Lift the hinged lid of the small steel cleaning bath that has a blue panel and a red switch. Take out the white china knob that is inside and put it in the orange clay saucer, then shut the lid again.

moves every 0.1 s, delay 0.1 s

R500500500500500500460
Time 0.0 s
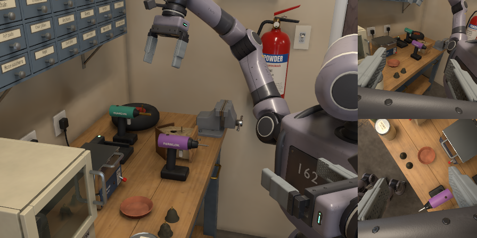C523 R487568505475590465423503563094e553564544 L545576377465506594594503534094e599635318

R498506499502499501460
R495516498506498503460
R490528498510496505500
R486538497513495507500
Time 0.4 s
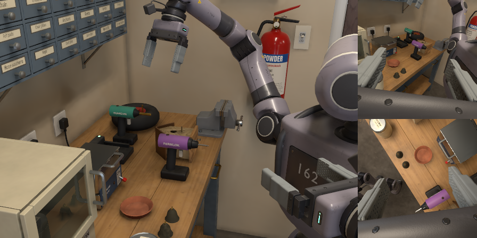C523 R486571505474591468422499562094e554564545 L545576377465506594594503534094e599635318

R483545496515494508472
R482547496516494509500
R481549496516494509500
R480551496516494509500
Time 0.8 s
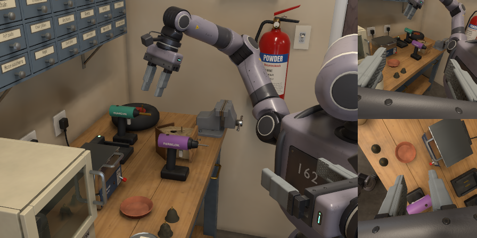C523 R478591503464592487418475552036e552569548 L545576377465506594594503534094e599635318

R479552497516494509500
R478552497516494508500
R477552498515494508500
R476552499514495507500
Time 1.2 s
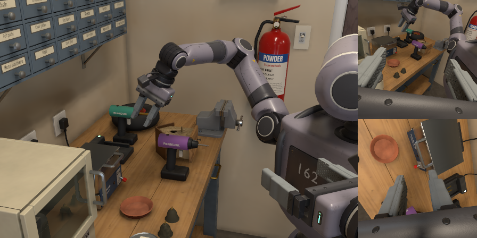C523 R469613502453588505418455536036e548571549 L545576377465506594594503535094e599635318

R476549500511496506500
R476546501508497505500
R480537503505498503500
R485527504503499502500
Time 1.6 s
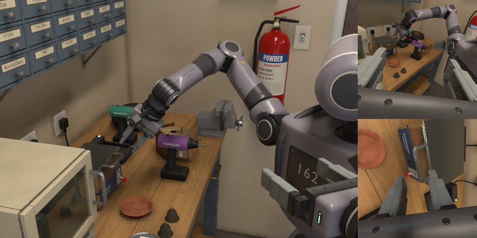C523 R460633502446583515421444524036e539573546 L545576377465506594594503535094e599635318

R490514503
hold
R499500500
hold
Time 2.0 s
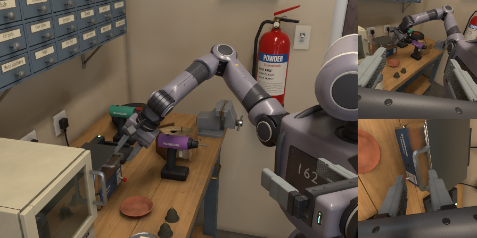C523 R456638503445582516421443522036e535575545 L545576377465506594594503535094e599635318

R500500500500500500490
R497504502
R493510504
R490517506
R487521507
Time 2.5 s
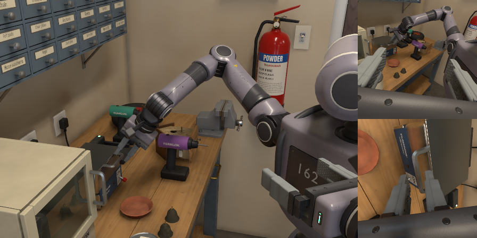C523 R455640503445582516421443522026e534576545 L545576377465506594594503535094e599635318

R488519507
R491515506
R494508504
hold
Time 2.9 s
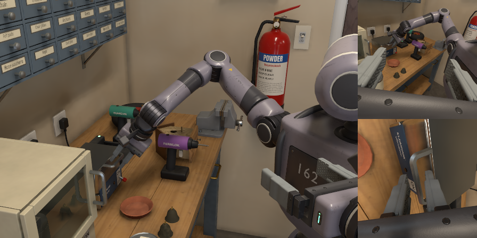C523 R450648506445582516421443522026e530580545 L545576377465506594594503535094e599635318

hold
hold
hold
R500500500500500500482
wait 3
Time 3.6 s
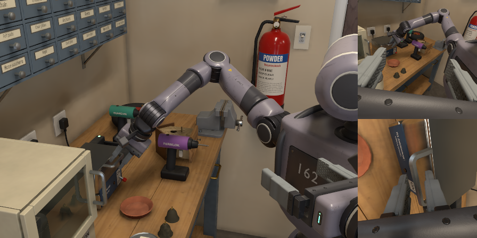C523 R450648506445582516421443522026e530581545 L545576377465506594594503534094e599635318

hold
hold
R500498500
R500489500500501501500
R498478500500502503500
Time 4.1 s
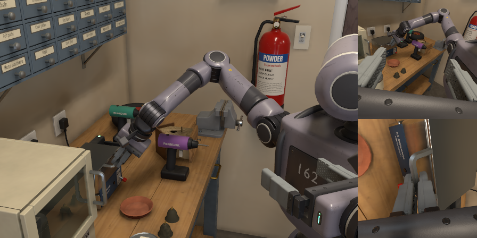C523 R450648506445582516421443522010e530581545 L545576377465506594594503534094e599635318

R494465501501502504500
R489458503501502505500
R482453506502501506500
R477455508502501506500
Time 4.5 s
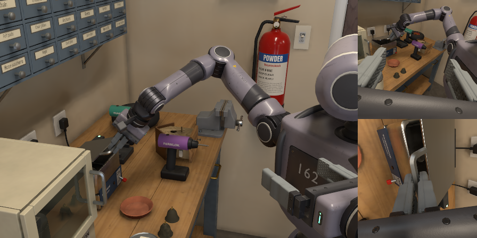C523 R447634507441579517424439522010e533577544 L545576377465506594594503534094e599635318

R471458510502501506500
R467462511502501506500
R462467512502501506500
R458471513502501507500
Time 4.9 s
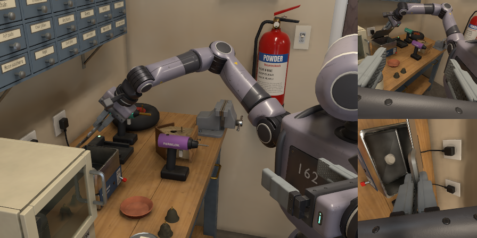C523 R437618510436575518428433521010e532572541 L545576377465506594594503535094e599635318

R456477514502501506500
R454482515502500506500
R456489514502500506500
R461494513502500506500
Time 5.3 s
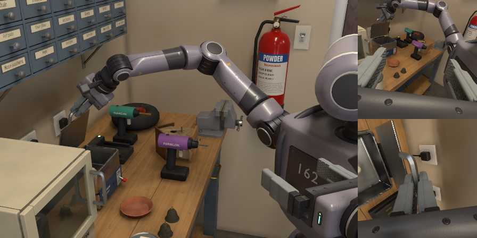C523 R417607515430569520434427520010e524571532 L545576377465506594594503535094e599635318

R470497510
R481499507501500503500
R490500504
R497500503
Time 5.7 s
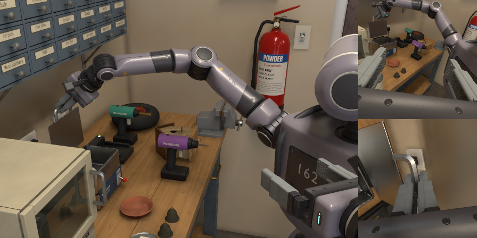C523 R407606519427565521438424519010e517573526 L545576377465506594594503535094e599635318

R499500502501500501500
hold
R500500501501500500520
hold
R501500501
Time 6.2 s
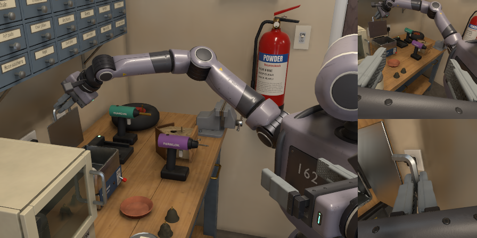C523 R406606519427565522438424519010e516573525 L545576377465506594594503535094e599635318

hold
hold
hold
R502499499
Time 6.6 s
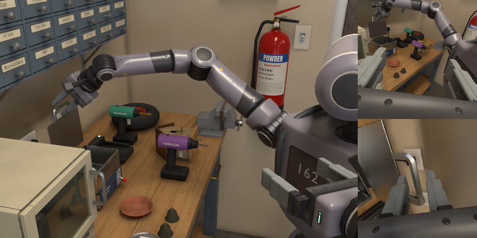C523 R406606519427564522438424518030e516573525 L545576377465506594594503534094e599635318

R508493498
R517486495
R528483492499500497500
R535487490498500492500
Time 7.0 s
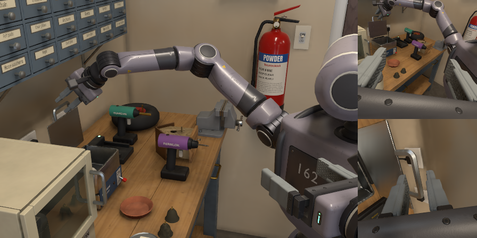C523 R411603518427565522438424518030e519571527 L545576377465506594594503534094e599635318

R532499491496500487500
R527511492495500484500
R521521493495500482500
R518526494495500482500
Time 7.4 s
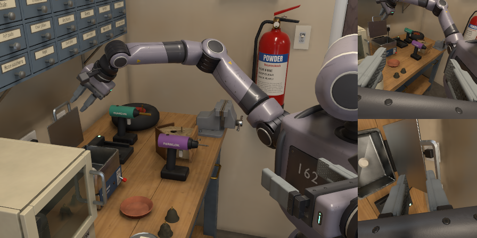C523 R424603514440578518425437522030e524568530 L545576377465506594594503534094e599635318

R514531496495500482500
R511536497494500482500
R508541498494500482500
R506543498495500483500
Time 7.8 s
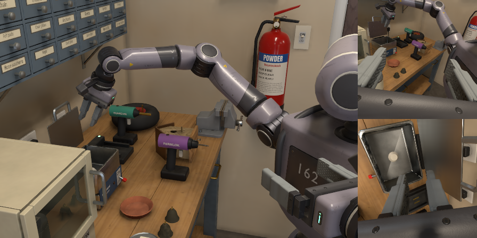C523 R429615512459590512413457526030e520571528 L545576377465506594594503534094e599635318

R504543499496500485500
R502539499496500487500
R501530500497500490500
R501519500498500493500
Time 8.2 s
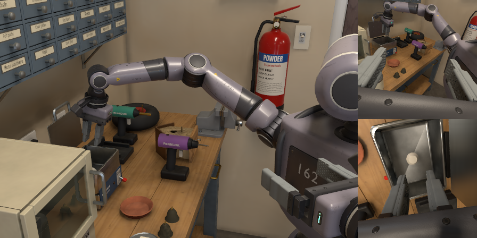C523 R431634512482598505406481528030e512578524 L545576377465506594594503535094e599635318

R501509500
R500503500
hold
hold
R499510500500500500518
